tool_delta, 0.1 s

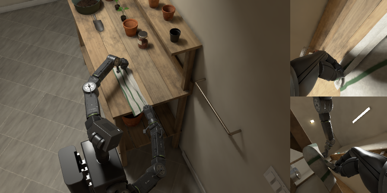R -2 1604 1121, -15 42 89, -37 -86 35, 0, tips 12 40 103, 19 44 106, 2 39 106, -11 38 102, -24 40 92. L -165 1601 1482, -15 96 25, -85 0 -52, 0, tips 11 -34 105, 18 -42 105, 3 -39 106, -11 -39 103, -24 -40 92. Camera 1623, 0 80 60, 100 0 0

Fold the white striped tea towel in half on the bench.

R500500499t507534476i496473485m503487492r500500500l500501500 L500500500500500500508t496517500i499492501m501491501r501492500l499493501
